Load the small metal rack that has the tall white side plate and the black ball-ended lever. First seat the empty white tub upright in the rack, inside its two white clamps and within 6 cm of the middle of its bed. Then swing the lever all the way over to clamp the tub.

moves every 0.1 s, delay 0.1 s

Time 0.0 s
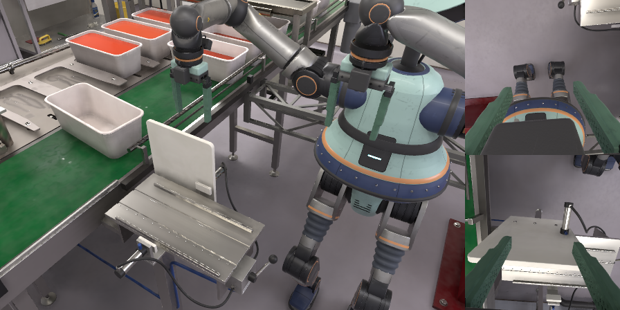C539 R476630448500600500584500446080e503584513 L560609399500600501416500554080e622577378

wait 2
R497499502500503501500
R493498505499507501500
R488497508498512502500
R484497511497517503500
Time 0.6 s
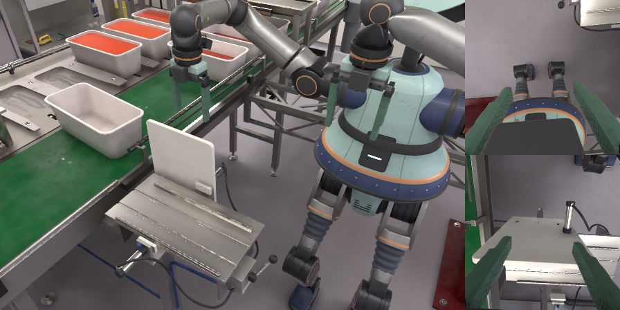C539 R474630449499600500581501442080e503584514 L560609399500600501416500554080e622577378

R480496515496522504500e499511512
R477497518496526504500
R475498521495530504500e499514514
R473498523494533504500
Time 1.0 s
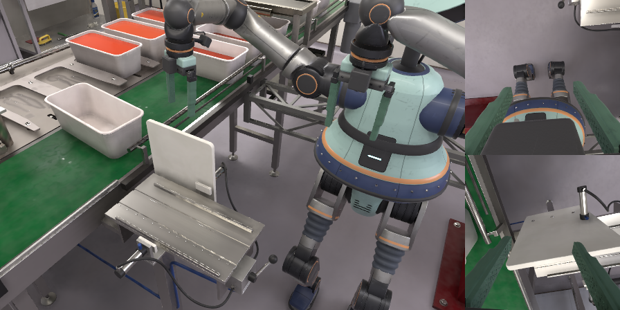C539 R466628456493600496559500419080e503588519 L560609399500600501416499554080e622577378

R472500525493536503500e498518514
R471502526493539502500e497521513
R471505527492541501500
R472507526492543501500e496524509
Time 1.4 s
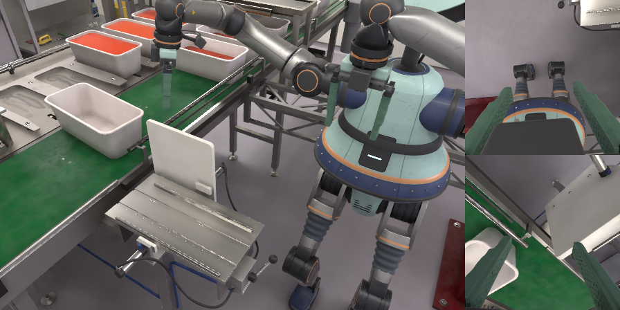C539 R454628467485599491509493401080e503596525 L560609399500600501416499554080e622577378

R473510525491544500500
R474513522491544499500e495526504
R476514519491544499500e494526501
R478514515491543499500e493525497
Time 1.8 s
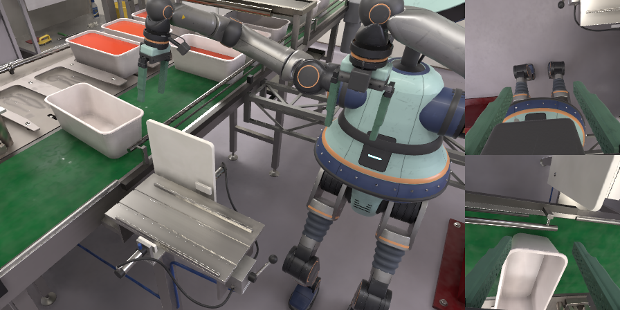C539 R443632477479597489448480417080e501607528 L560609399500600501416499554080e622577378

R479514511491543498500e492523494
R481515507491541498500e491521491
R483513503492538499500
R485511501493536499500e492516488
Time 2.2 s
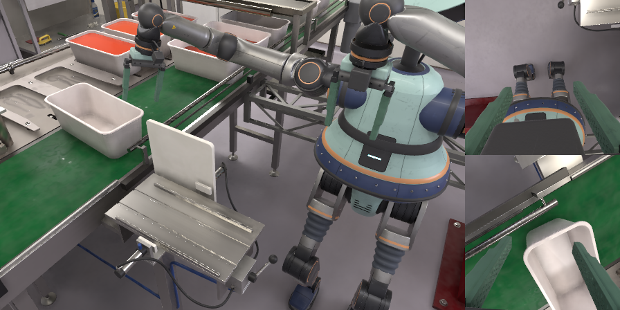C539 R434639483475596490409473468080e497617526 L560609399500600501416499554080e622577378

R486508498494534499500e491515485 Le500498500
R487506494494531500500
R488503493494531501500
R490502493495527501500
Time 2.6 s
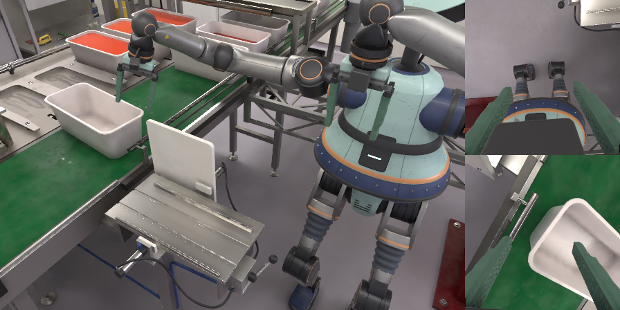C539 R428643482472596494405474518080e494623520 L560609399500600500416500554080e622577378

R492501494495522501500
R494500494496518501500e496501491
R495499494497514501500
R496498495498510501500
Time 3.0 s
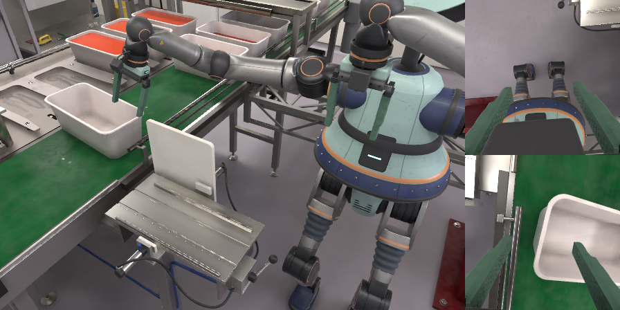C539 R424643479470595497418475551080e491625514 L560609399500600501416500554080e622577378

R498499497499507501500
hold
R500500500500501501500
hold
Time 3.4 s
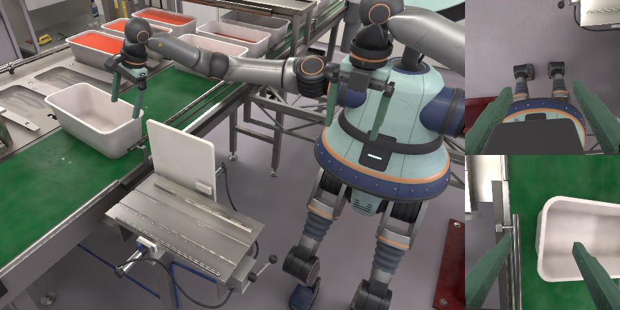C539 R423643478468595499424476560080e491626512 L560609399500600501416500554080e622576378

hold
R498509502501500498462
R496520504503501497500
R493532506507502494500
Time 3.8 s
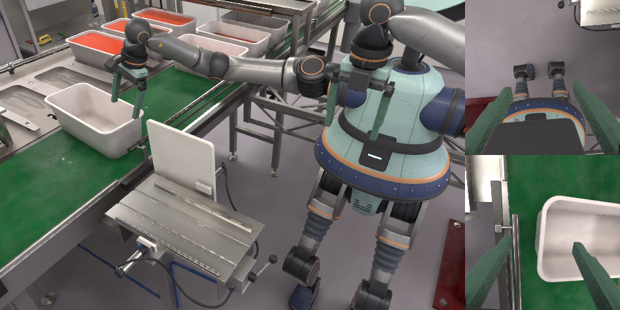C539 R423644478469595499424475561077e491626512 L560609399500600501416499554080e622576378

R492539509510503492500
R493542509509502493500
R495540509507502495480
R497531508
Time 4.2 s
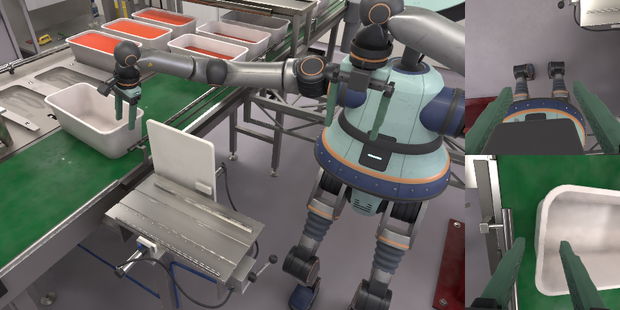C539 R420660481479597511424476560042e489629508 L560609399500600501416500554080e622576378

R497522505
R498511503
hold
hold
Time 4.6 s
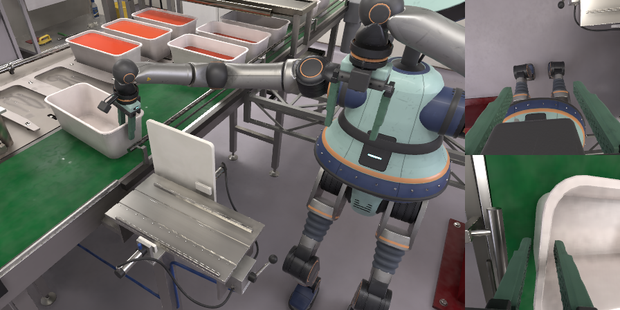C539 R419670484481597515424476561030e490631509 L560609399500600501416500554080e622576378

R500500500500500500470
R500500500
hold
hold
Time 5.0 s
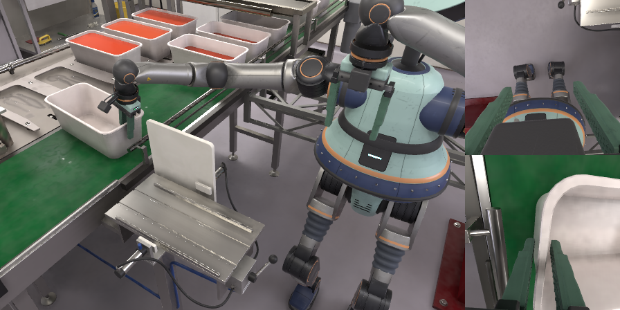C539 R419670484481597515424476561016e490631509 L560609399500600501416500554080e622576378

hold
hold
hold
hold
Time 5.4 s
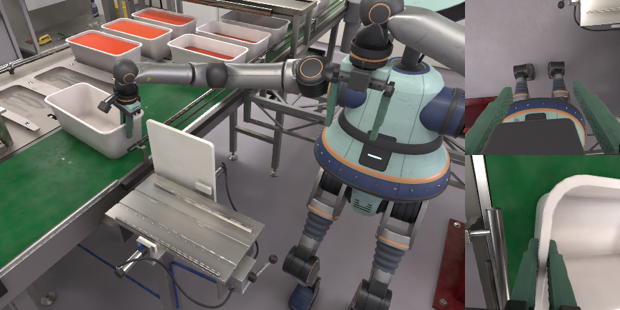C539 R419670484481597514424476561010e490631509 L560609399500600501416500554080e622576378

R500490500
R500478499
R499462497
R498452493
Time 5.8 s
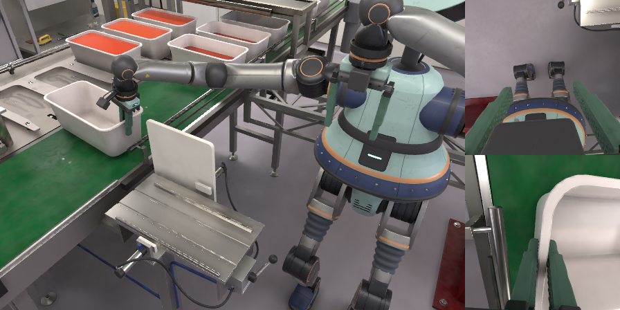C539 R419666484482597514424477561010e489631507 L560609399500600501416500554080e622576378

R500452482501498501500e493479472
R502458469501497501500e495474470 L500501499500500500466e500500501
R503472456501497501500e498475468 L498507496
R503486447500497501500 L496515491501500502500e506502495
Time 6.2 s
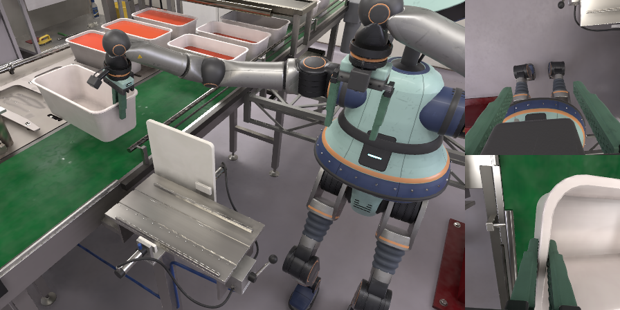C539 R419647476482597514423477559010e487622495 L560609399500600500416500554077e622576378

R503496443500496502500 L492525486502500505500
R505500443501496502500 L489530482502501508500
R509501445501496502500 L487534481502501509500
R514501447500496501500 L487535482503501510500
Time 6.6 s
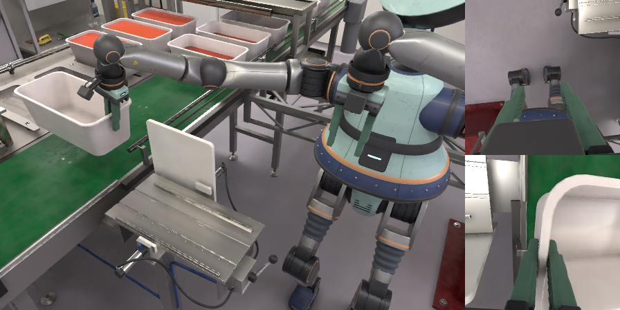C539 R420644453481597513420477555010e487616479 L556619394493600503417493555046e625580373

R520500451 L487534484503501511500
R526497454500499501500e506497482 L487533484503501511500
R534499458 L487533485503501511500
R540501461e501504495 L487533485503501511500
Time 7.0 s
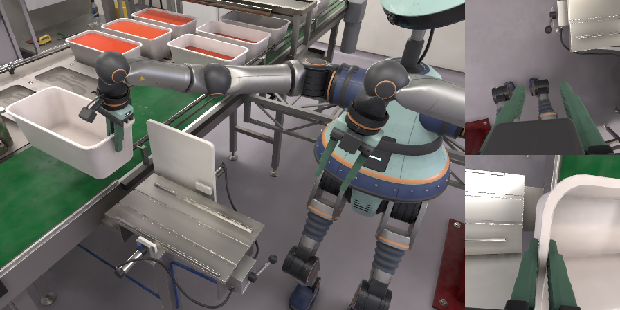C539 R428644431480597513418476553010e490614466 L550634387478597507420478555046e630591363

R545501463e501500499 L486534485502501511500
R549500466e501493500 L485535486502501512500
R550500470e502491498 L485535489503501512500
R550500472e504490494 L484537490503501511500
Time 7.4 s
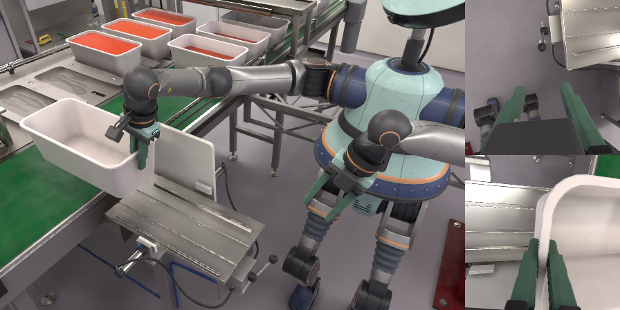C539 R447644414479597512418476552010e490614465 L544649380463592512425463555046e635602357

R549500472 L484536493503500510500
R549500471e508492483 L484535495502500509500
R549501471e510487482 L482534497501500506500
R549503471e513483481 L482532498
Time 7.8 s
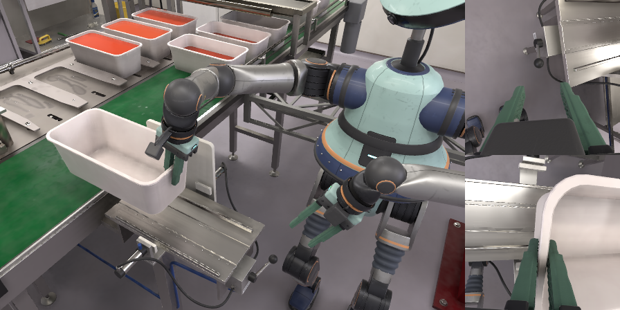C539 R468645401480597513418476553010e492611460 L537665377450585516432450554046e637615353

R547506472e515482480 L485526500500500501500
R546508473e517482479 L490518500
R542514476e517486480 L496509500
R537520479 L499503501500500500500
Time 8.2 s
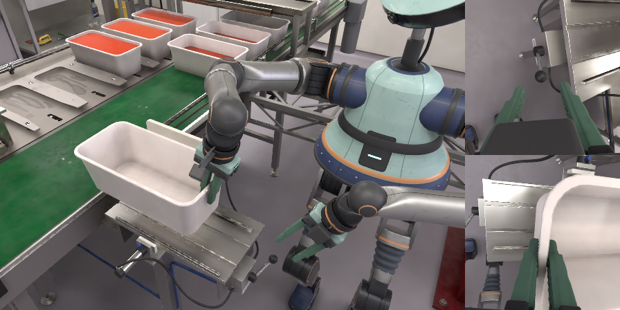C539 R489648389480597512418476553010e498603451 L531676377448584517434448554046e632621355

R523521486
R511519494
R502511499
hold
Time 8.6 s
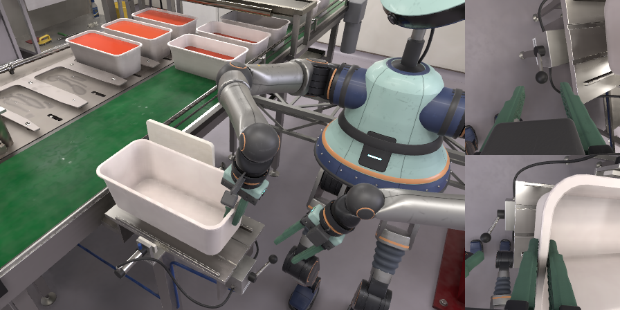C539 R499656382480597512418476552010e502604445 L530677377448584517434448554046e631622355

hold
hold
hold
R500499500501500502500
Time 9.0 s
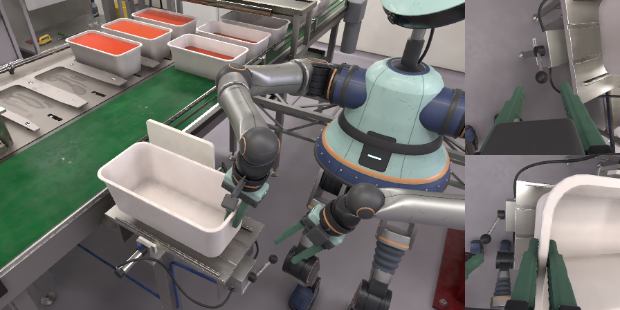C539 R499657382480597512418477552010e502605445 L530677377448584517434448554046e631622355

R500498500
hold
L500500500
hold
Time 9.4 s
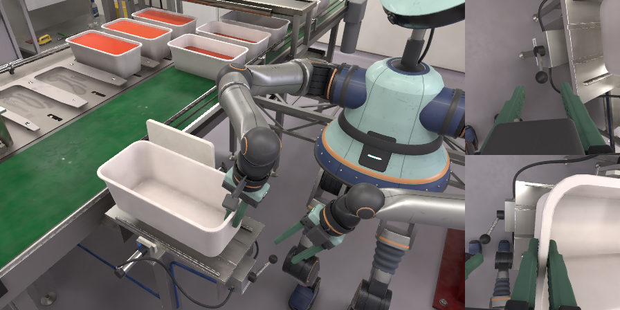C539 R499657382479597513418475552010e502605445 L530677377448584517434448554046e631622355

hold
R500507501
R500514501500501500500
R499515500
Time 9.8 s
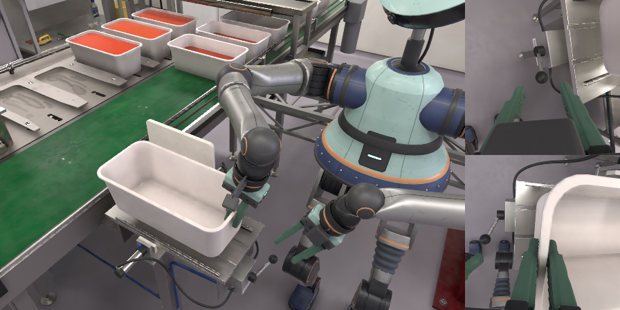C539 R500658382479597513418476552010e502605445 L530677377448584517434448554046e631622355

R500512500
R501510500501500501500
R501508500
R501504500
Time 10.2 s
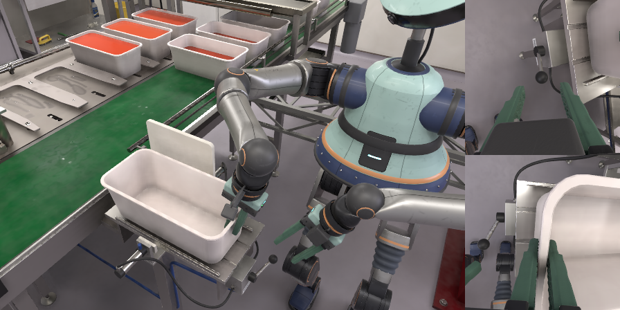C539 R500664382480597513419476553010e501608445 L530677377448584517434448554046e631622355

hold
hold
hold
R500501501500500500536 L496508500
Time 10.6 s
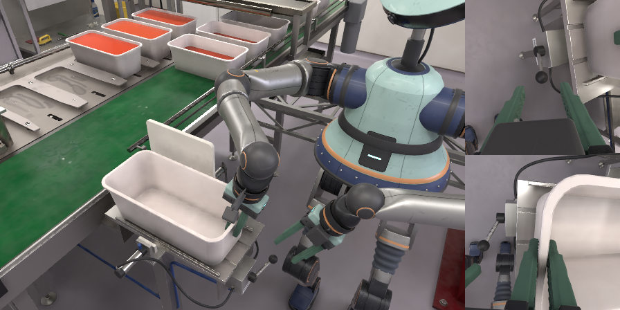C539 R500665382480597513419476553010e501609445 L530677377448584517434448554046e631622355

L491516501
L487523503
R500499499 L485525504500500500490
R502492498 L488521504
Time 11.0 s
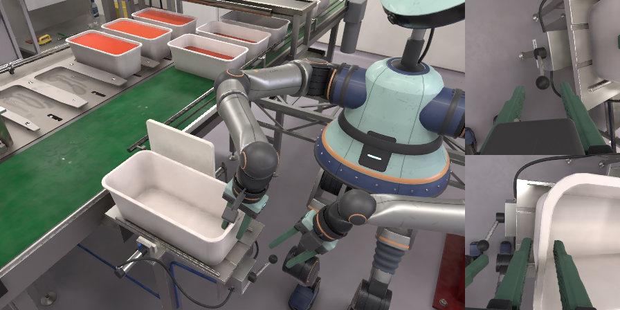C539 R500665382480597513419476553033e501609445 L527683378448584517434448554046e628625356

R503484498 L492514503500500500490
R505474497 L496507501
R505467495 L498502500500500500486
R507459493e516474493
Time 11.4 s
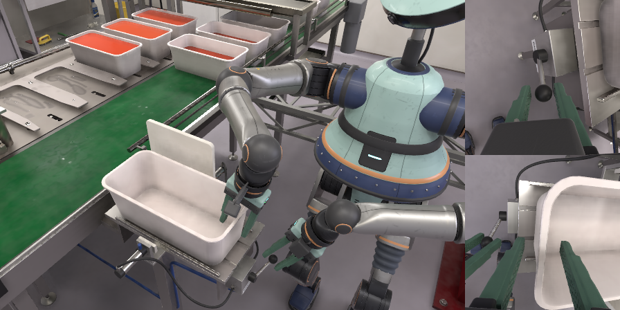C539 R501659381480597513419476553046e502606444 L523689379448584517434448554030e624629358

R509455493e521465493
R509457495e521468495
R507464497e519475496 L501501500499500500493
R505474497 L501501500500500500504
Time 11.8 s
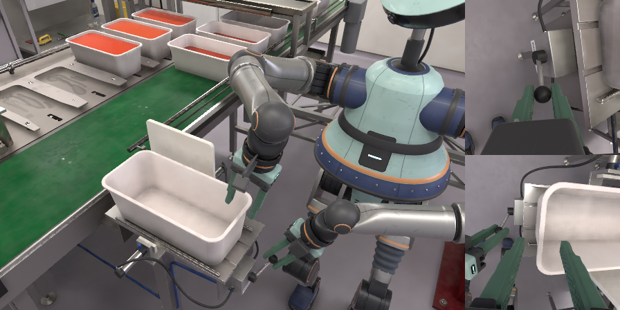C539 R504641379480597513419476553046e510593441 L523689379448584517434448554021e623629359

R503482497e512489497 L501501500500500500500
R501491499
R500497500
hold
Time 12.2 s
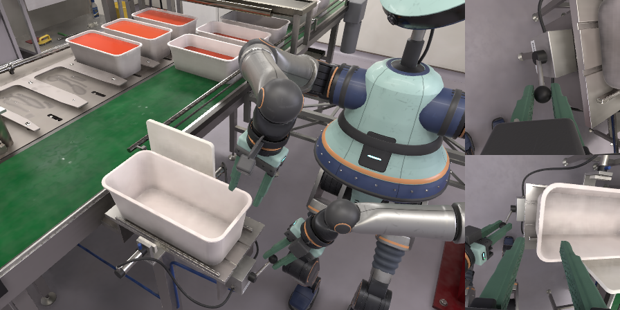C539 R506632378480597513419476553046e515588440 L523689379448583517434448554021e624629358

hold
hold
hold
hold
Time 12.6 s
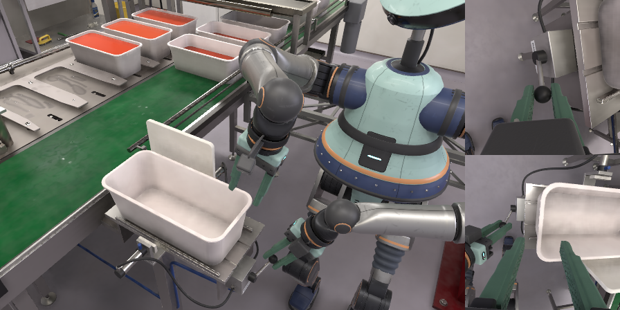C539 R506632378480597513419476553046e515588440 L523689379448583517434448554021e624629358

hold
R500501499
hold
hold
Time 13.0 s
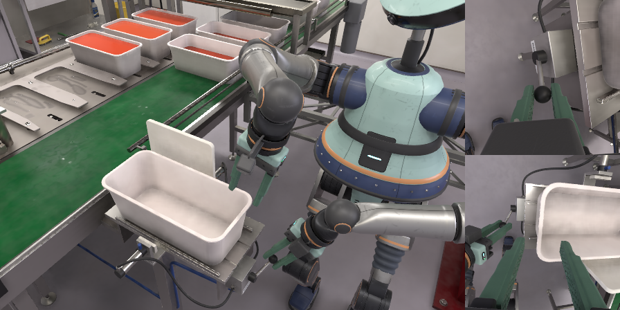C539 R506632378480597513419476553046e515588440 L523689379448583517434448554021e624629358

hold
L498496494
L494491488
L489489479
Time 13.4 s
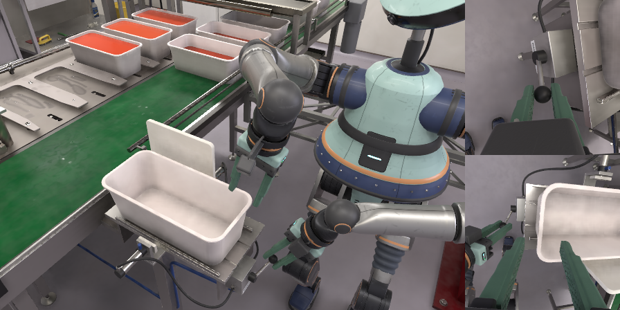C539 R506632378480597513419476553046e515588440 L523689379448584517434448554021e623629359

L486491475
L485498473
L484504473
L485511474
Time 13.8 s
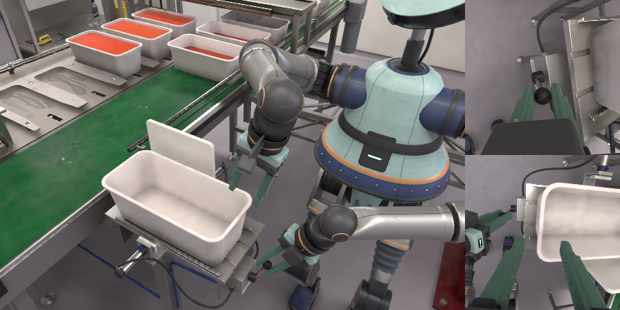C539 R506632378480597513419476553046e515588440 L517685371448583518434447553022e619629361

L487515478
L492516484
L496515490
L500511495
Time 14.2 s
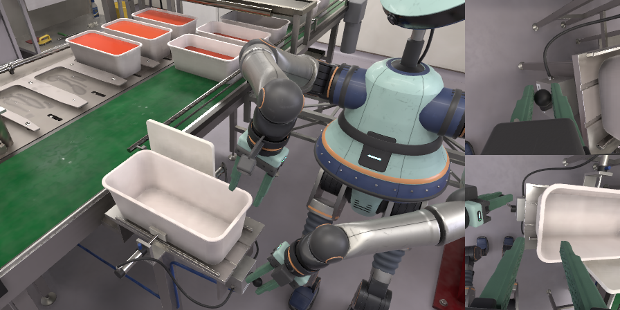C539 R506632378480597513419476553046e515588440 L511688362447583517434447553021e612632366

hold
L503505500
hold
L500500500500500500500
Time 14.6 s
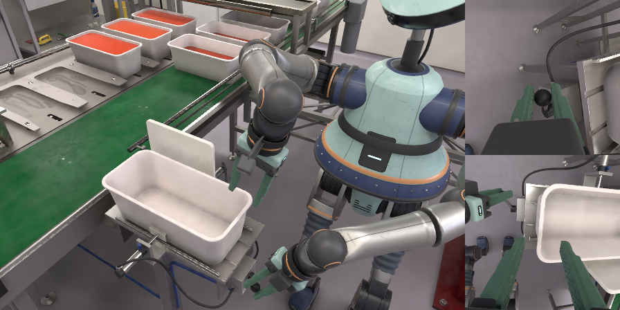C539 R506632378480597513419476553046e515588440 L510689360447583517434447553021e611633367

hold
hold
hold
L500500500500500500515
